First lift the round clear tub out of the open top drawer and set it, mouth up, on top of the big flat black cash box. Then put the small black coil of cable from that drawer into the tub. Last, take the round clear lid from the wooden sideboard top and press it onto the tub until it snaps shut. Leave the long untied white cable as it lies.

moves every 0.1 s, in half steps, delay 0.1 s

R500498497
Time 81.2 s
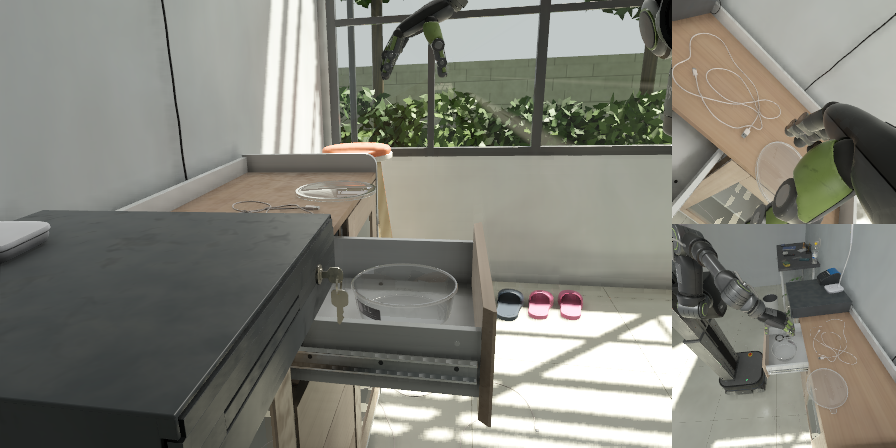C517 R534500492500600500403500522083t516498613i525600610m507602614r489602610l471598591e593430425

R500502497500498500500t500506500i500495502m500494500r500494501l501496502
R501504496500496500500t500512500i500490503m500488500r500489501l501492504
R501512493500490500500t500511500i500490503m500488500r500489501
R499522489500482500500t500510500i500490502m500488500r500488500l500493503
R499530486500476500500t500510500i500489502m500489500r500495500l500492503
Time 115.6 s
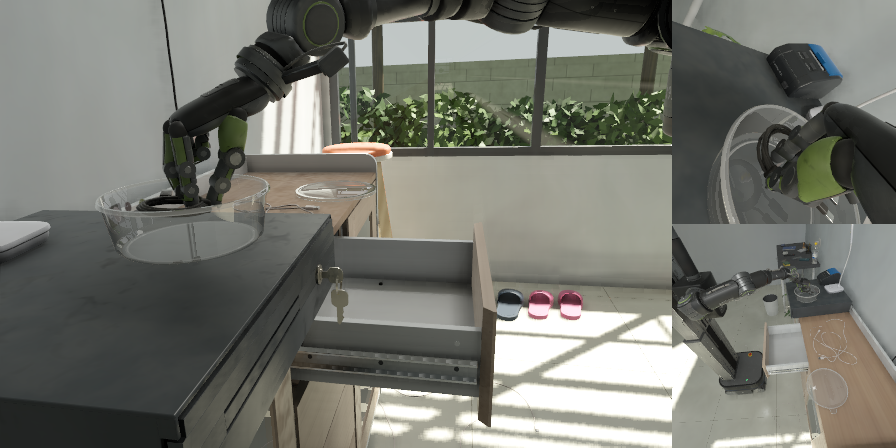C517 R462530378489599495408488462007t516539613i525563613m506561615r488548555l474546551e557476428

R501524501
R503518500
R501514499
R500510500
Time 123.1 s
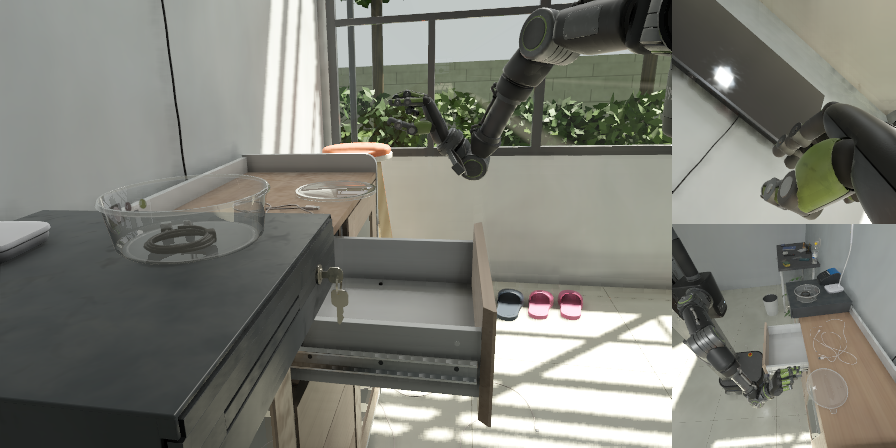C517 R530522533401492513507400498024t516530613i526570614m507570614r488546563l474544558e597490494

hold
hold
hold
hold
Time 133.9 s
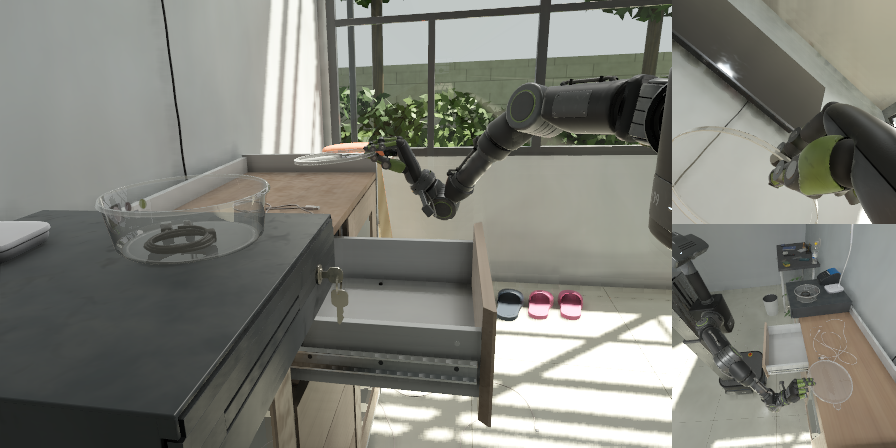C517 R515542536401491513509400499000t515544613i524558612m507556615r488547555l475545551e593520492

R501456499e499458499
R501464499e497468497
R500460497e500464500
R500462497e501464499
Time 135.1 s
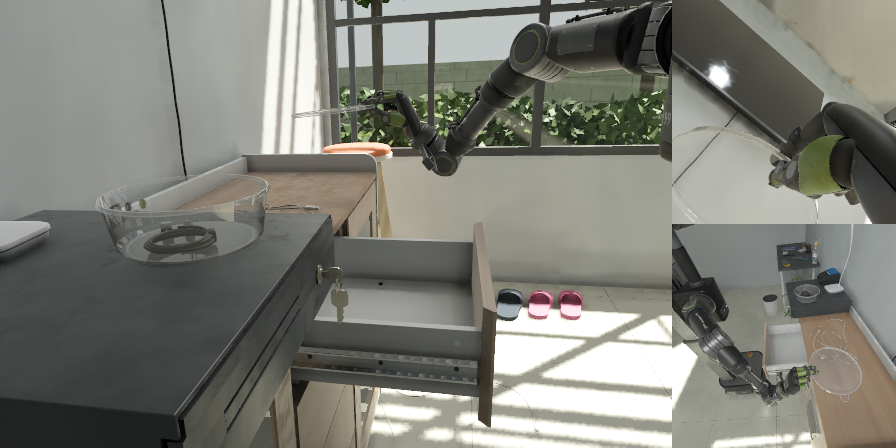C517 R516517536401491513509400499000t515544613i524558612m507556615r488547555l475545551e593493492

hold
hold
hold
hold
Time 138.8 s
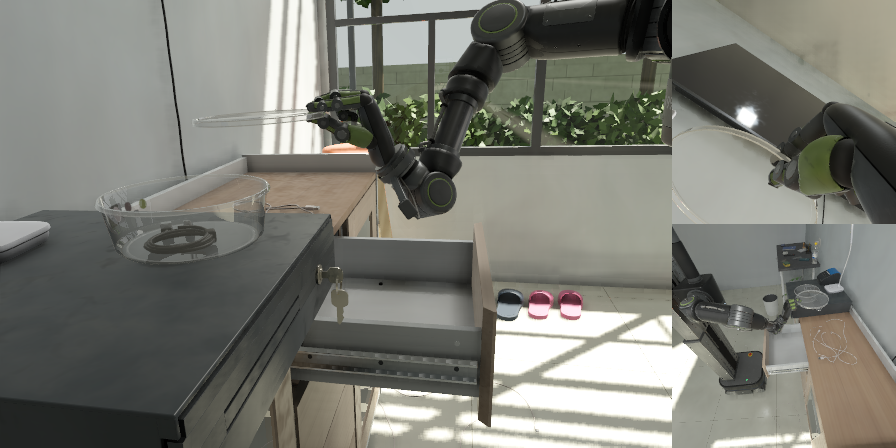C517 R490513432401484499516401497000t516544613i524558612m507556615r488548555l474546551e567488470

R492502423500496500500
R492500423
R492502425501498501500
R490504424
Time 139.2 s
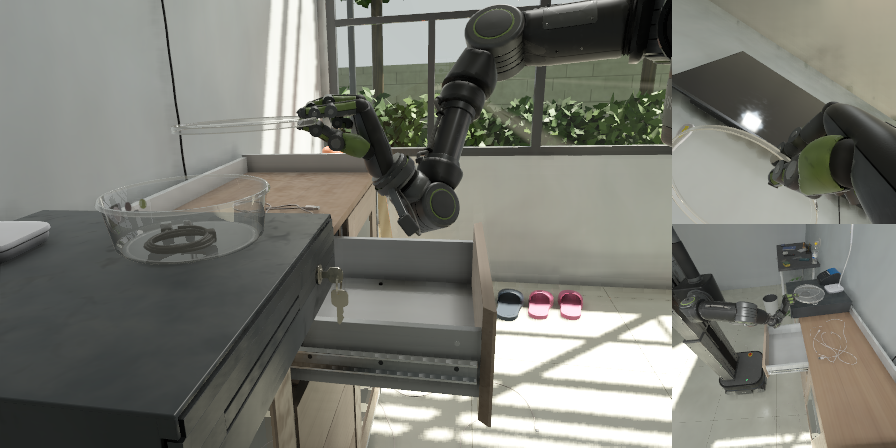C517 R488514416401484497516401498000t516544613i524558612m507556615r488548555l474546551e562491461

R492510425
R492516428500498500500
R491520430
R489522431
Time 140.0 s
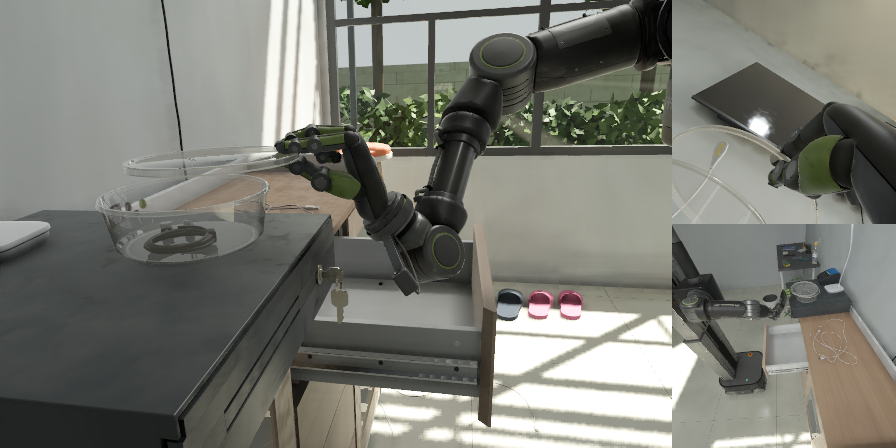C517 R483522387402483496517401498000t516544613i524558612m507556615r488548555l474546551e558505437

R499502489
hold
hold
hold
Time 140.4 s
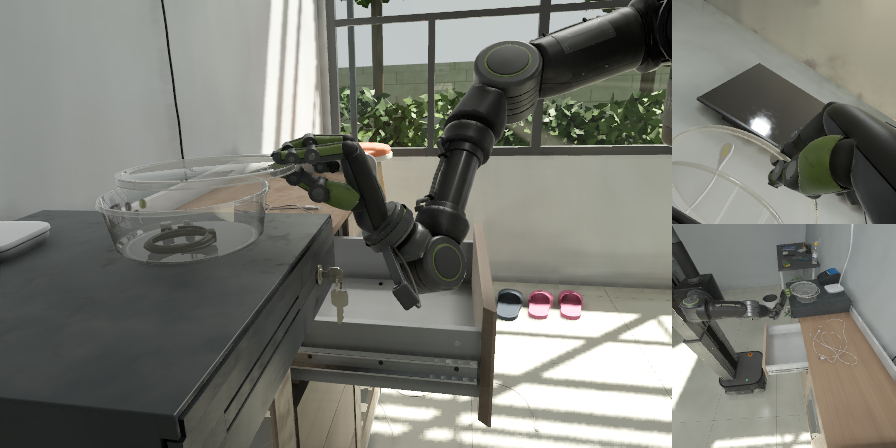C517 R483523385401483496517401498000t516544613i524558612m507556615r488548555l474546551e559506436

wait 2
R503498500t505530484
Re500506506
hold
R501500501
hold
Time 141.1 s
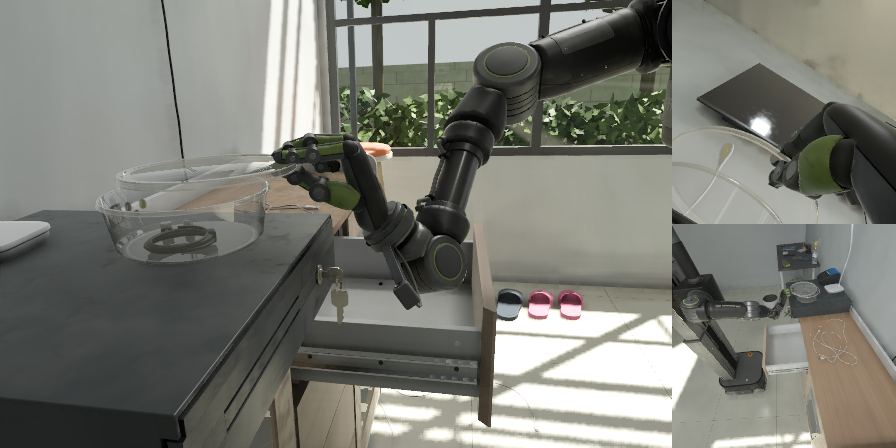C517 R483523385401483496517401498000t515544613i524558612m507556615r488548555l474546551e559506437

hold
R501502499
R501504499
R501508499
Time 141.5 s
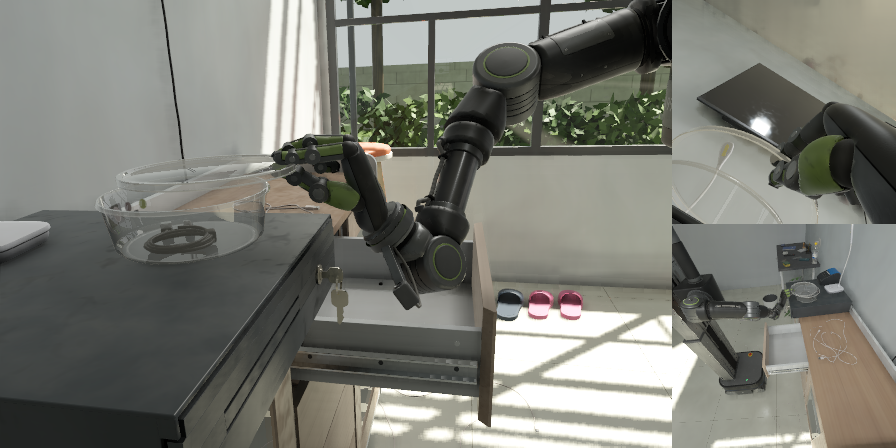C517 R483523385401483495517401498000t515544613i524558612m507556615r488548555l474546551e559506437

R501508501
R501510499
R501508499
R501506499
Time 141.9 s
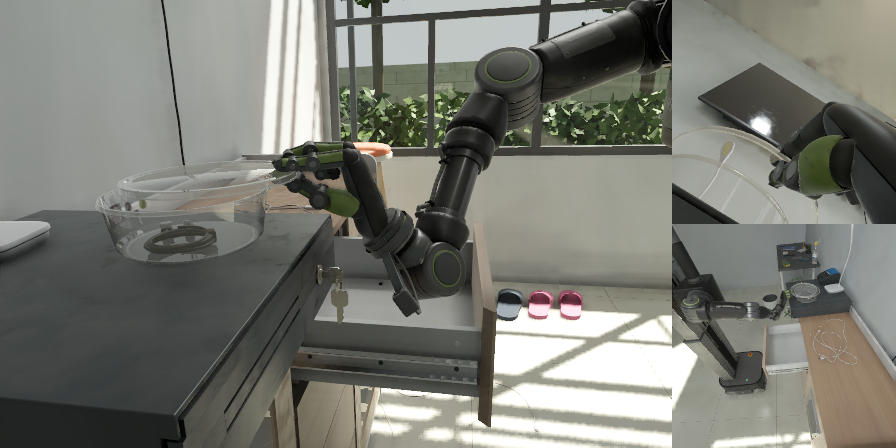C517 R483525385401483495517401498000t515544613i524558612m507556615r488548555l474546551e559508436

R501504499
R501504499
R503504500
hold
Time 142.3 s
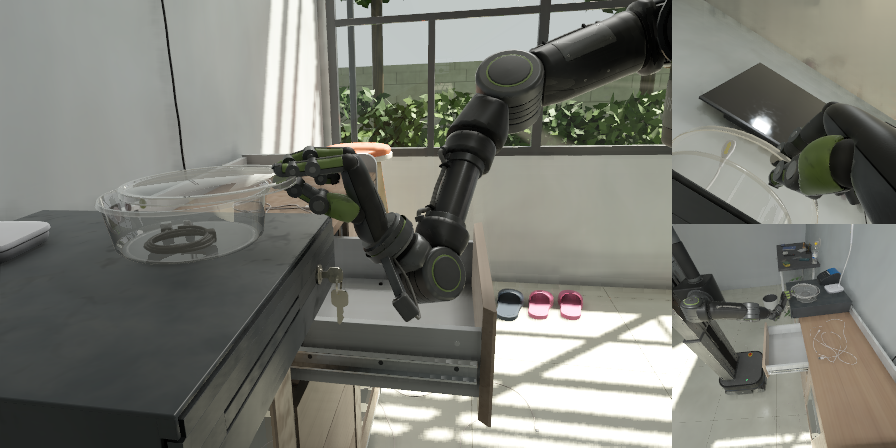C517 R483526385401483495517401498000t515544613i524558612m507556615r488548555l474546551e559509435

hold
hold
Rt503516494i500495498m499487493
Rt499500500i500501500m500499500
Rt500499500m500501500
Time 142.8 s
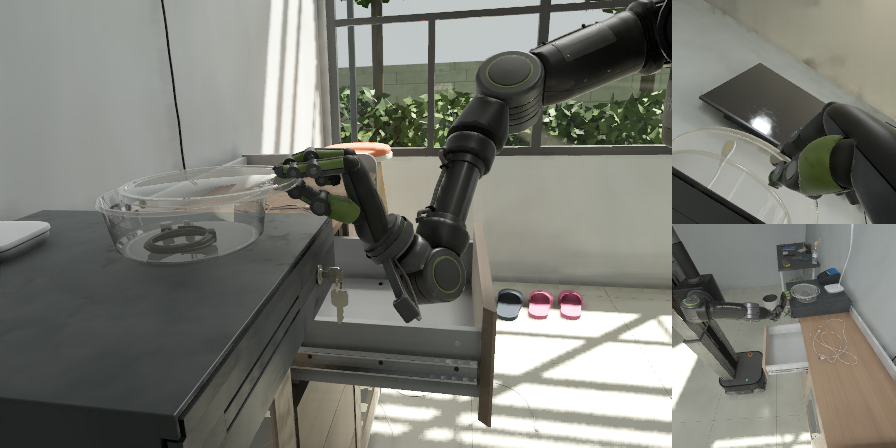C517 R483526385402483495517401498000t515543613i524559612m505556615r488548555l474546551e559509435

Rt500499500i500502501m501502500
Rt501499499m500502499
Rt500499499i500504501m500502499
Rt501491499i500509501m500510499r500499502l500499502
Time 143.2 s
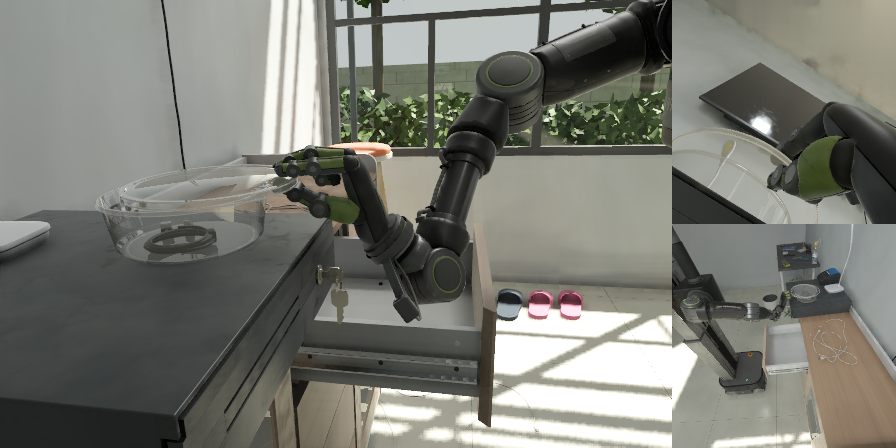C517 R483526385401483495517401498003t515540613i524561612m506559614r488548555l474546551e559509435

Rt501486500i501514502m500515500r500498503
Rt501485501i501514501m501516500r500499505l500499504
Ri501510501r500500505l500500504
Rr500500505l500500504
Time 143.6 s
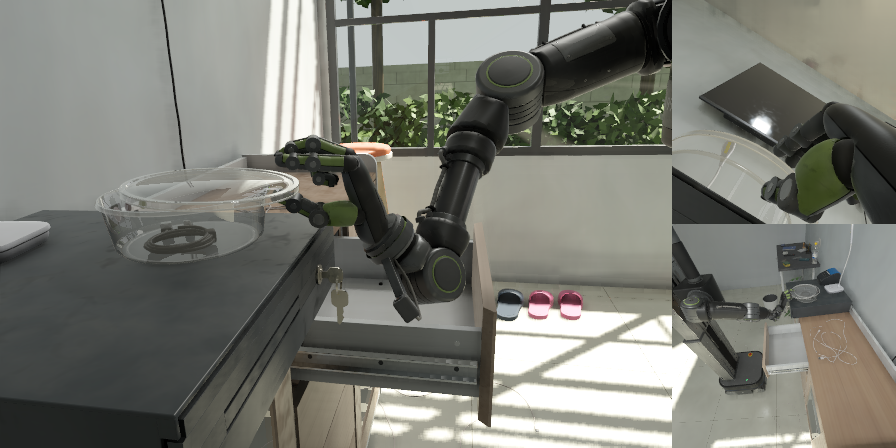C517 R483526385401483495517401498029t516527613i525572614m507574614r488546559l474545554e559509435

Rm500501500l501499503
hold
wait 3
R503498500500500497500
R503498500500500494500
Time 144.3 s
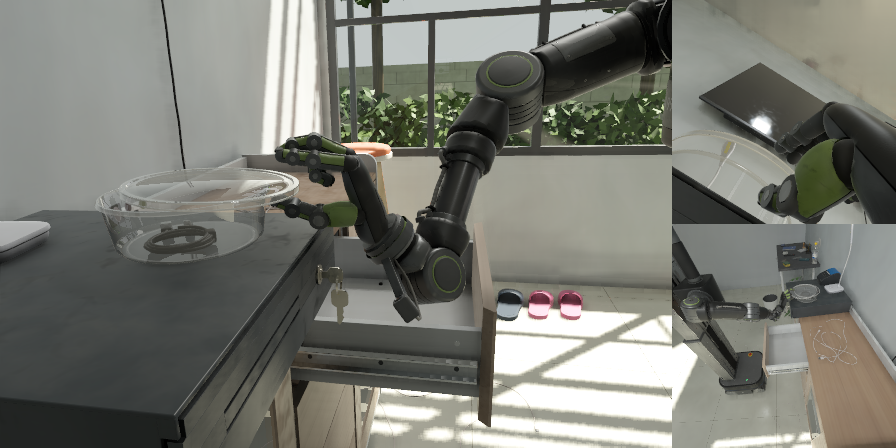C517 R483526385401483495517401498036t516524613i525576614m507576614r488546563l474544558e559509435

R506496500498500487500
R506496500496500483500
R510496501497502479500
R513496501497502473500
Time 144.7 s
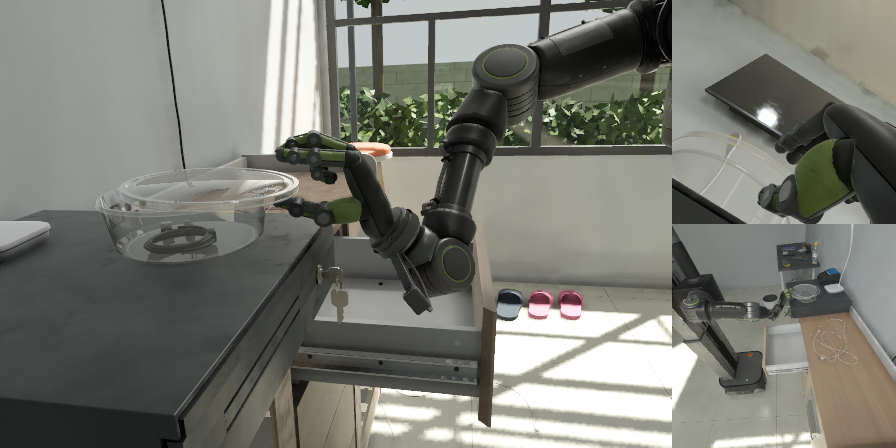C517 R484526385400491496509400499036t516524613i525576614m507576614r488546563l474544558e559506439

R518496500500500470500
R520496502501500472500
R521496500501500472500
R520496499500500470500
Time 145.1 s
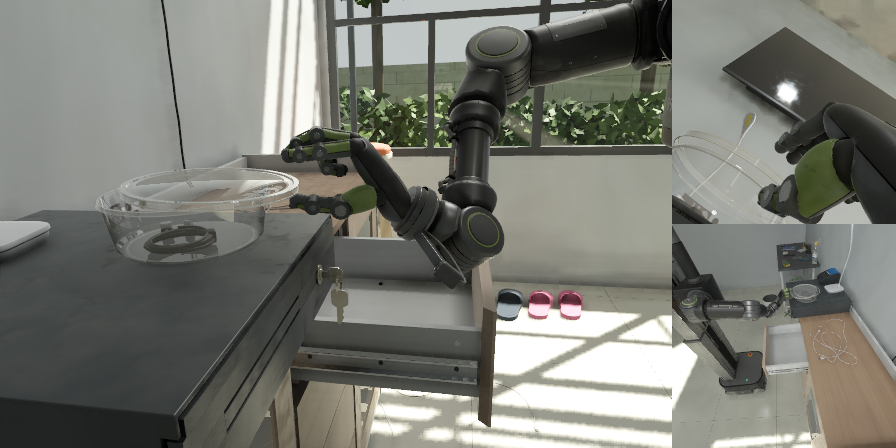C517 R488527386401514496486401499036t516524613i525576614m507576614r488546563l474544558e558498447

R517494499500500470500
R513492501501500472500
R508492500501500472500
R506490497501500472500
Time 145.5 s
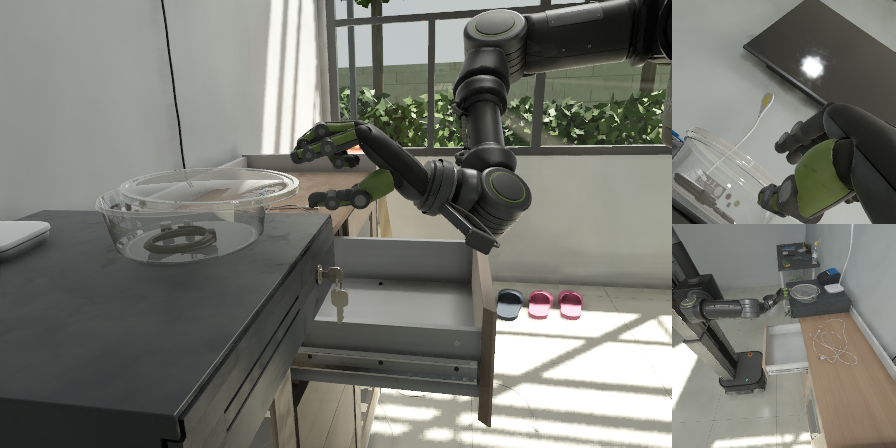C517 R491526386405532496468405499036t516524613i525576614m507576614r488546563l474544558e559493452

R503490497501500472500
R503490497501500472500
R503488497501500472500e508480521
R503488500501500472500e510484522
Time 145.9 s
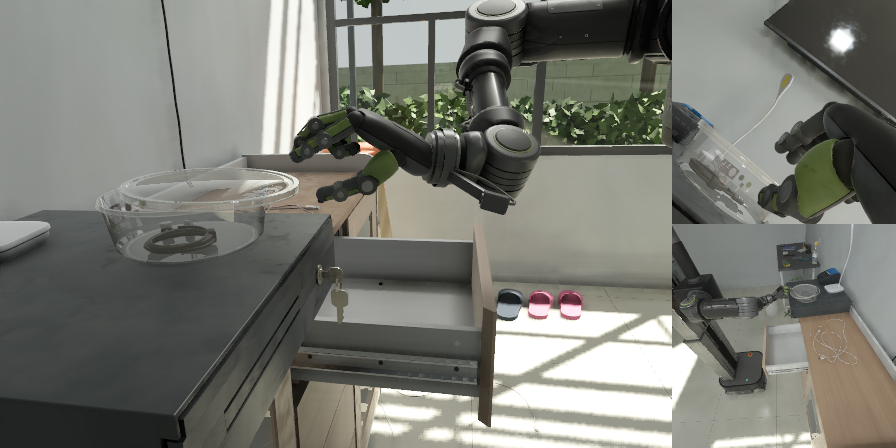C517 R492525386414551497449414498036t516524613i525576614m507576614r488546563l474544558e560487456

R504490498500500470500
R503490497500500470500
R501490499501500472500
R503490497501500472500
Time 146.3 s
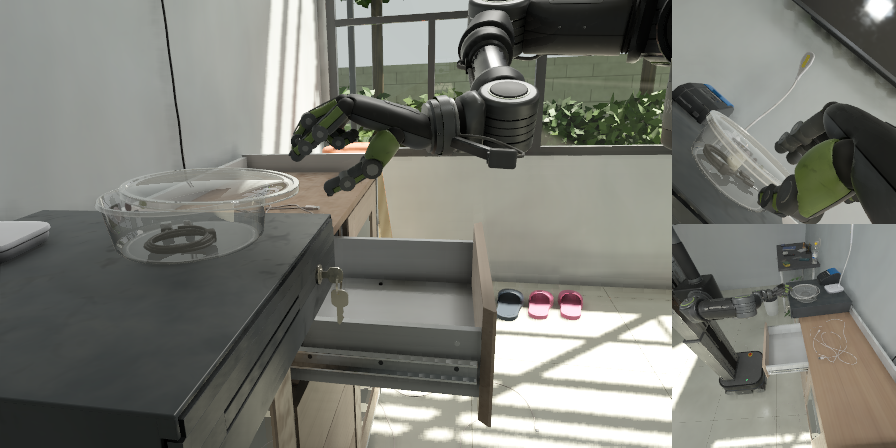C517 R492523386427568497432427498036t516524613i525576614m507576614r488546563l474544558e562484460

R503490497501500472500
R503488497501500472500
R503490497502500474500
R501492499500498479500
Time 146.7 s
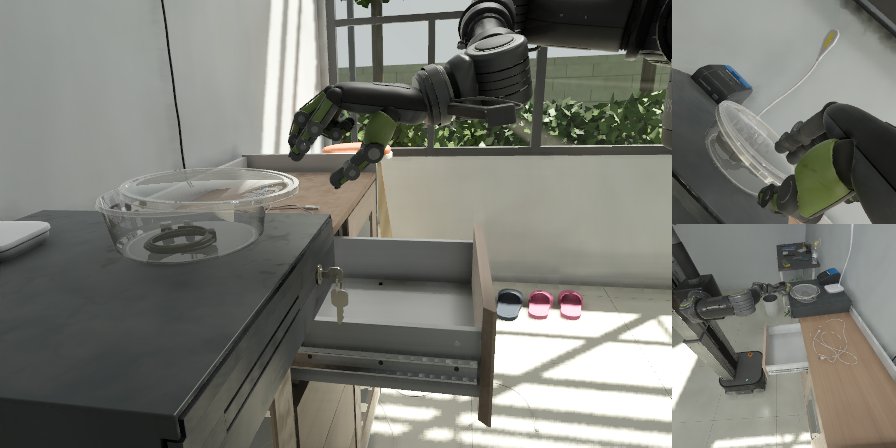C517 R493522385444583498417444497036t516524613i525576614m507576614r488546563l474544558e563478461

R501494499501500484500
R501494499501500490500
hold
hold
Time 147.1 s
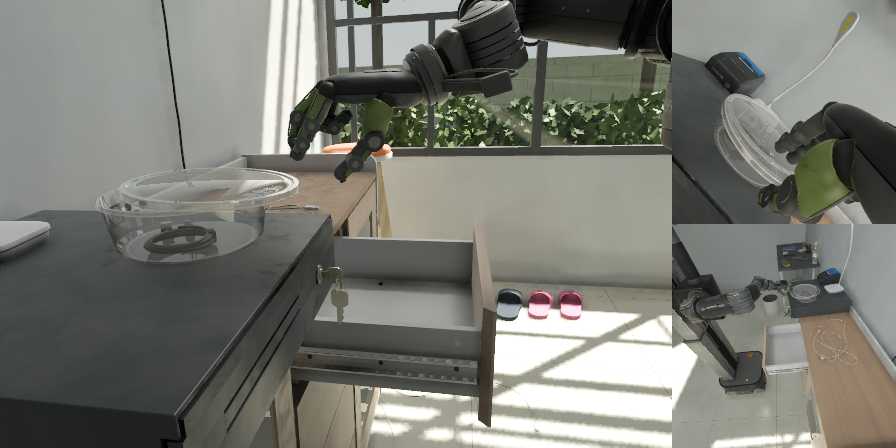C517 R493521385452588498412452497036t516524613i525576614m507576614r488546563l474544558e563477461

R500498500500500500500
hold
hold
Rt513505500i501509499m500504501r500500501
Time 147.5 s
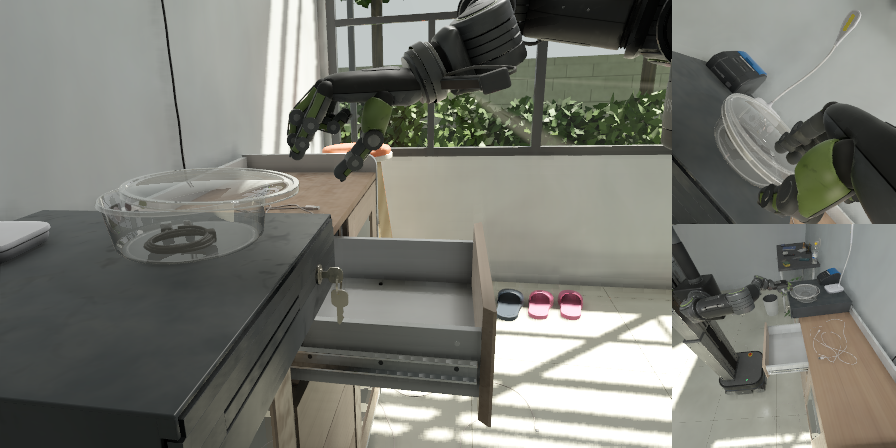C517 R493521385453588498412453497036t516524613i525576614m507576614r488546563l474544558e563477461

Rt536521493i502529494m500519501r499500513l500500505
Rt546539480i503543484m499544493r497522538l496508523
Rt534551466i502542478m498553482r494563537l487537534
Rt504553461i502529478m498542478r495580514l484564517
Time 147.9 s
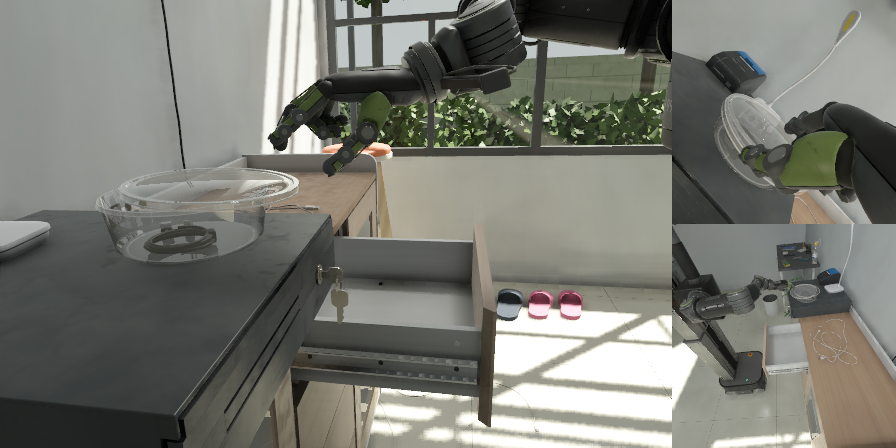C517 R493521385453588498412453497042t564557597i528614603m506616610r486565601l471551581e563477461

Rt491536473m499521485r496567487l486560497
Rt486519487i500506495r499527487l495529491
Rt492504499i497495504m499498502r500507494l499509493
Rt494491507i492469519m499468515r501483510l501496503
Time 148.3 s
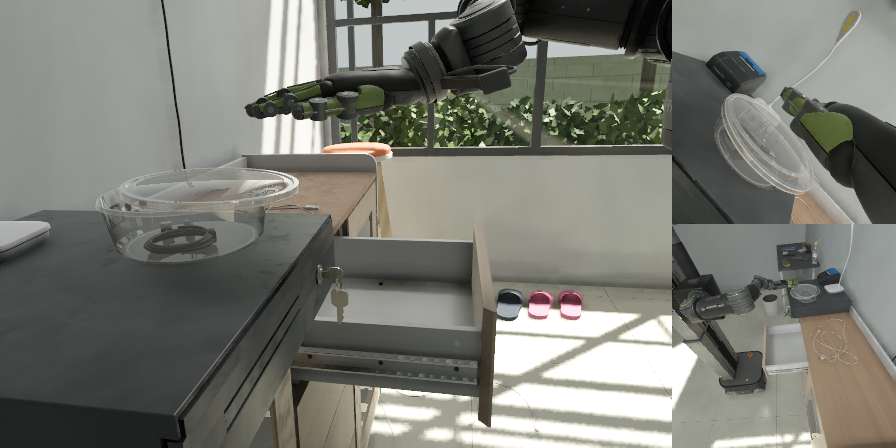C517 R493521385453588498412453497024t556592570i528628591m505637595r482627593l458606583e563477461

Rt491478510i493443521m500429506r503443509l505471510
Rt482468508i496433511m501422477r505423482l512443496
Rt473463502i499454502m502446461r505440461l513444475
Rt479474498i500479498l505466469
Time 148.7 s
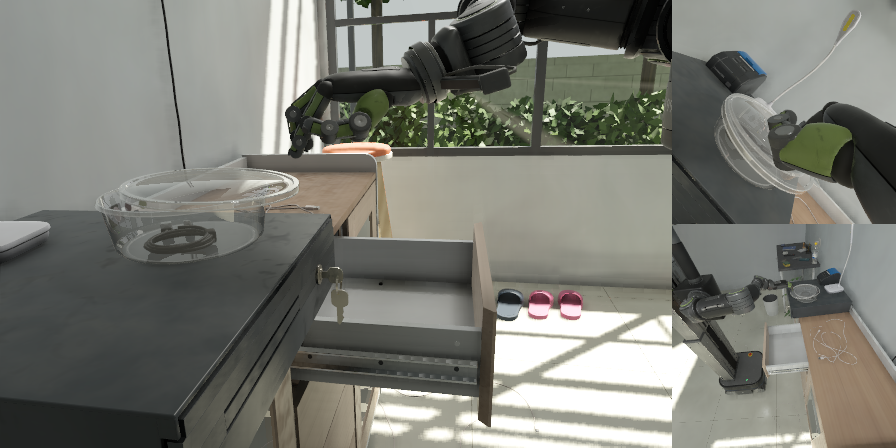C517 R493521385453588498412453497000t538563580i520561612m505554584r487551583l469553582e563477461

Rt487485497i500495499m501496487l504490477
Rt492495494m500499496
R501500499t496498497r500500498l501500496
R501502501i500498499m500500499
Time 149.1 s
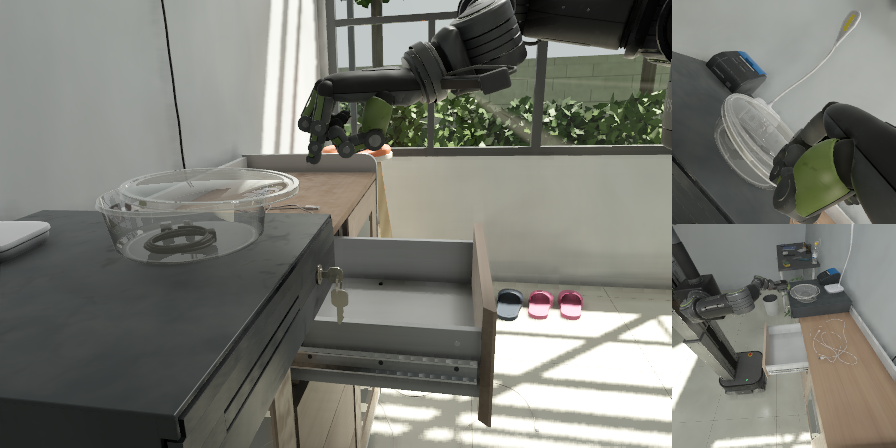C517 R493521385453588498412453497000t524547577i520557611m506550571r488547564l472543559e563477461

R503504503500498500500t499499500i500498499
R503506506500496500500t499499499i501496499
R502510507500494500500i500498500
R500514508500494500500i500498500
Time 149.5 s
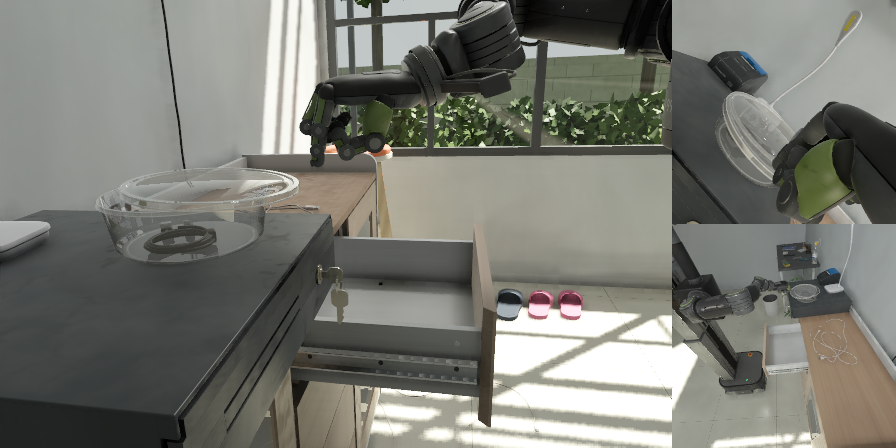C517 R494522386453588497412453495000t523546576i521555610m506550571r488547564l473543559e564477462

R501518511500494500500
R501518511500492500500
R498516511500494500500
R496516507500496500500
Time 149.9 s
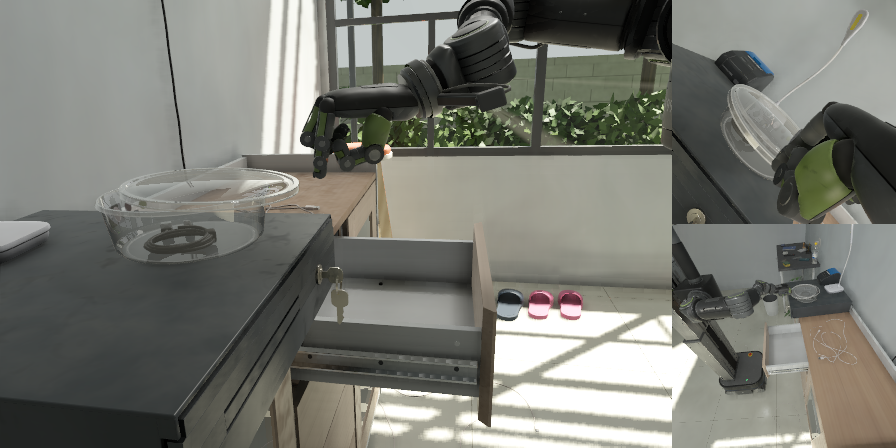C517 R493526388453588495412453491000t523546576i521553610m506550571r488547564l473543559e565478465

R496514502500498500500e500512506
R496508499500498500500e499510501
R496502499e500506503
R496502499
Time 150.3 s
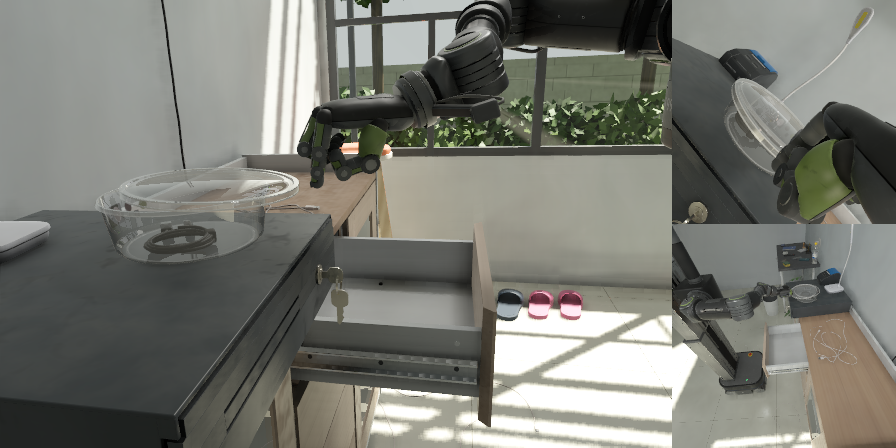C517 R492528389453588494412453489000t523546576i521553610m506550571r488547564l473543559e565480466

R494500497
R494498497
R494498497
R493498499
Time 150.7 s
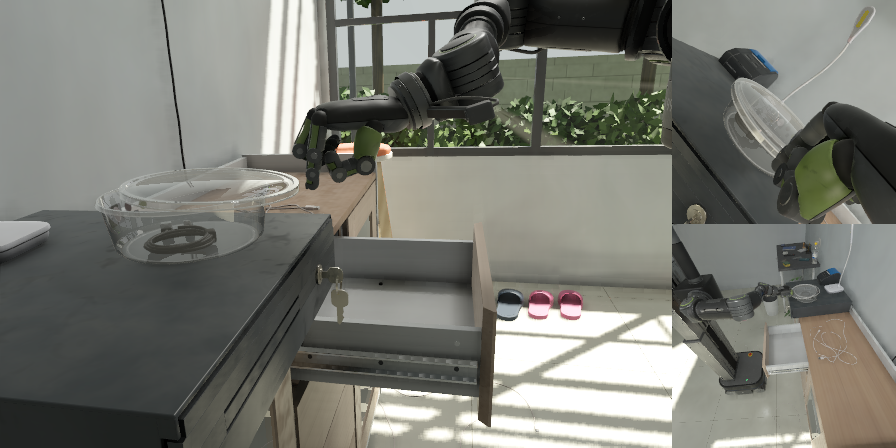C517 R491528389453588494412453489000t523546576i521553610m506550571r488547564l473543559e565481466

R491500498
R491500498
R491500498
R491498498
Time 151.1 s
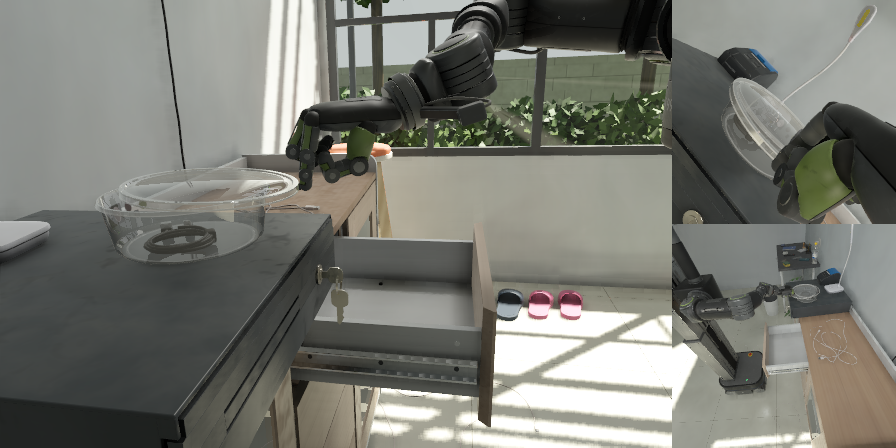C517 R489529389453588494412453489000t523546576i521553610m506550571r488547564l473543559e564481465

R491498498
R491496495
R491496498
R494496497
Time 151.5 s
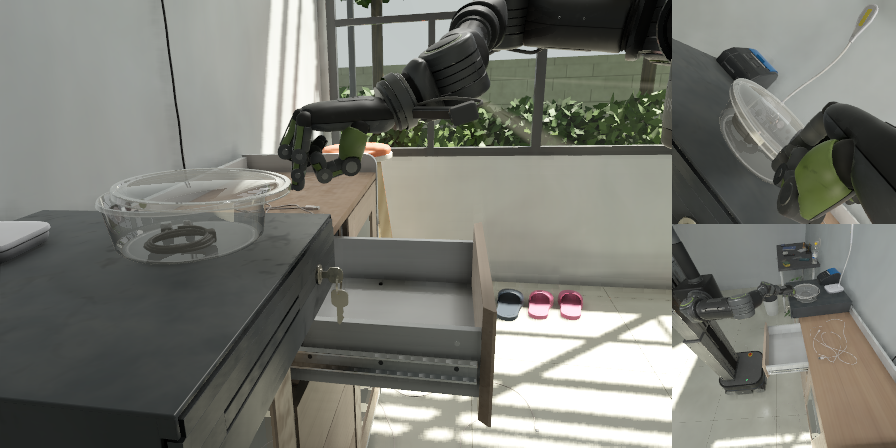C517 R486528388453588494412453489000t523546576i521553610m506550571r488547564l473543559e564481464

R496498499
hold
hold
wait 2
R499498499
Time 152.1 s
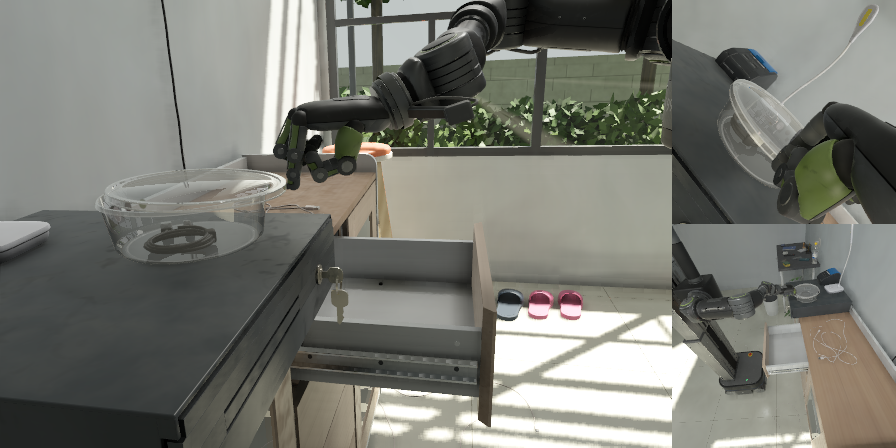C517 R486528388453588494412453489000t523546576i521553610m506550571r488547564l473543559e564481463

R494498497
R493498496
R496500496
R494498497
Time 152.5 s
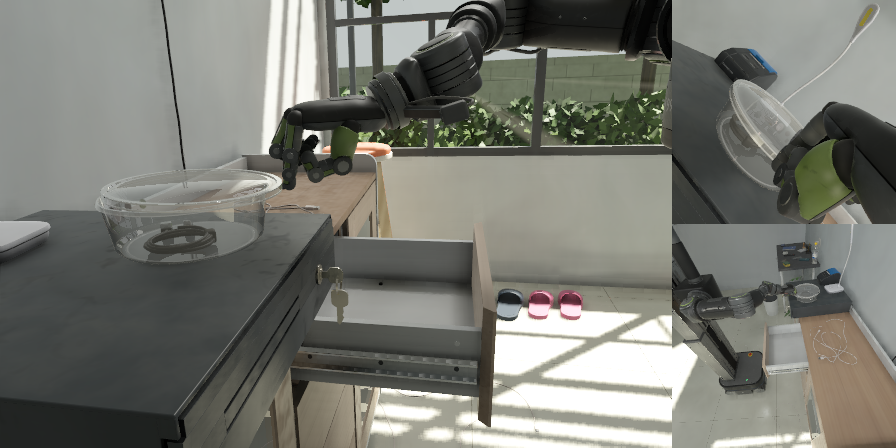C517 R484528388453588494412453489000t523546576i521553610m506550571r488547564l473543559e563481462

R494498497
R494498497i500499500
R494498497
R496498499
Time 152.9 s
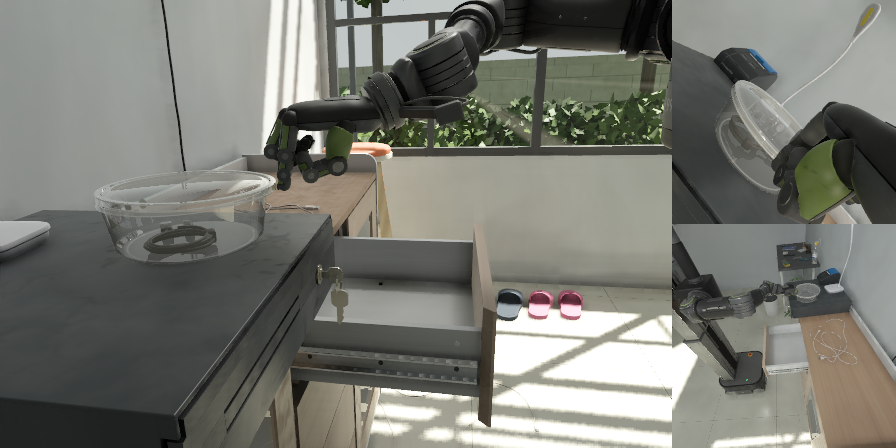C517 R483528388453588494412453489000t523546576i521553610m506550571r488547564l473543559e563481462

R496498499
hold
R499498499
R500498497
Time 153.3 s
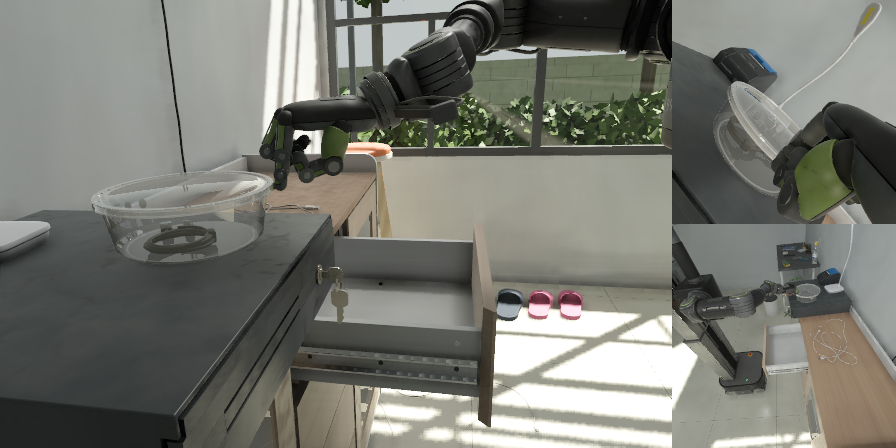C517 R482528388453588494412453489000t523546575i521553610m506550571r488547564l473543559e563481461

hold
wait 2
R504498501
R506496503
R509488502
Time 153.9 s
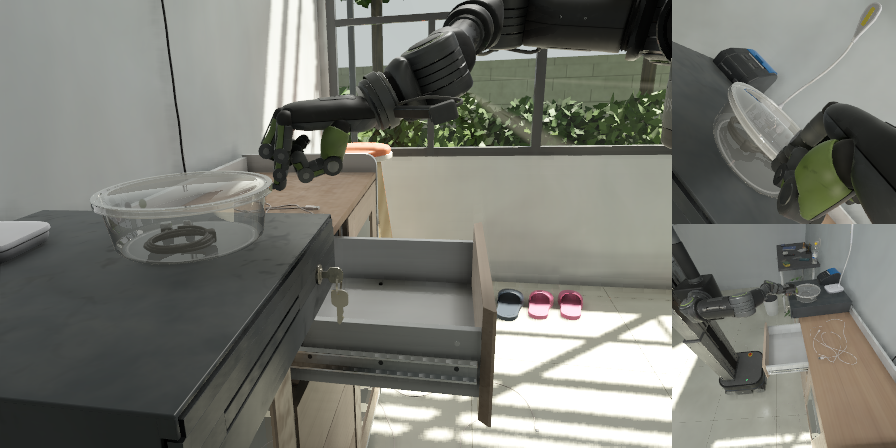C517 R482528388453588494412453489000t523546575i521553610m506550571r488547564l473543559e563481461

R510478501
R501468499
R493464496e501490499
R480466495501498499500
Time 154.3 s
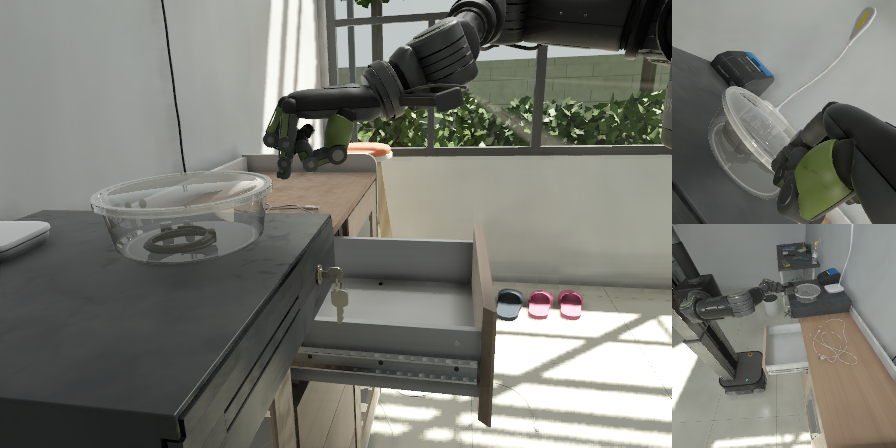C517 R483523388453588494413453489000t523546575i521553610m506550571r488547564l473543559e564478462

R471474496501498496500
R464484495500496494500
R459492492501496493500
R454496494502494491500
